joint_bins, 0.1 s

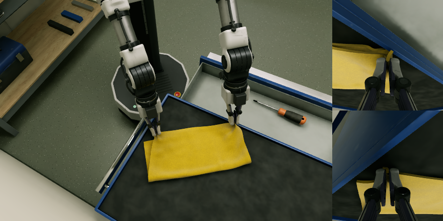R joints 122 -19 75 8 -24 10, 723 -90 979, 39 1 -92, -2 100 0, 4. L joints 118 -8 64 6 -31 -1, 774 165 1001, 40 -4 -92, 8 100 -1, 4. Torso joints 700. Camera 1087 -117 1766, -47 9 -88, 28 96 -5

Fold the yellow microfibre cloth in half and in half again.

129 128 127 128 127 128 0 128 128 128 128 127 128 0 128
